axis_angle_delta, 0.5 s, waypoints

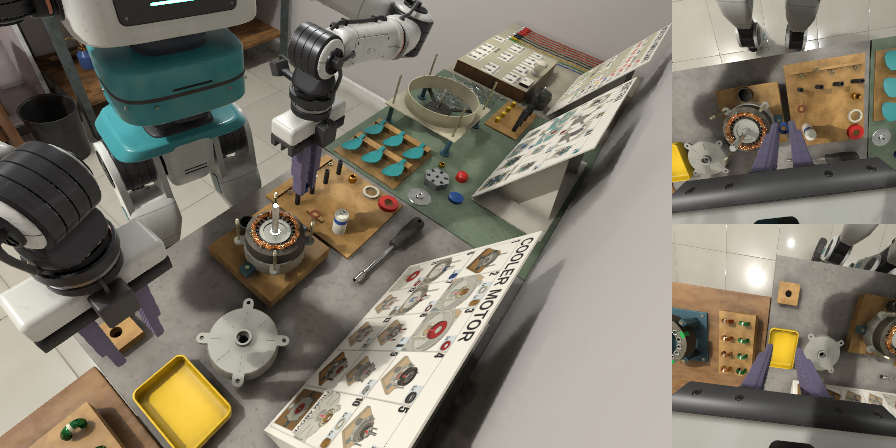R 551 -281 170, 0 0 -100, -20 98 0, 40. L 415 77 141, 0 1 -100, -20 98 1, 18. Base. Camera 815 -254 654, -43 48 -76, 62 77 13

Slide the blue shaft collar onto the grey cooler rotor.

right position: 0.0 0.0 0.0; rotation: 1.00 0.02 -0.01 0.1
left position: 2.6 -7.4 5.2; rotation: -0.78 -0.61 -0.12 0.3; gripper: 1.0
base: 0.0 0.0 0.0
